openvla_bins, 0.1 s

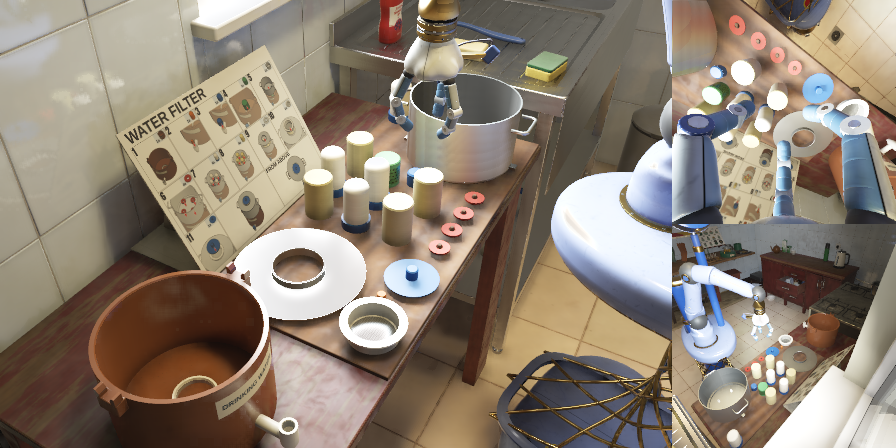R 154 -170 1076, 2 78 62, -45 56 -70, 58, tips 0 -45 147, 29 17 147, -29 17 147. Base. Camera 805, -1 -79 -62

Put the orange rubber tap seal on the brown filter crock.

121 142 121 128 124 125 76 128 131 128 130 129 128 126 129 128 128 128 128
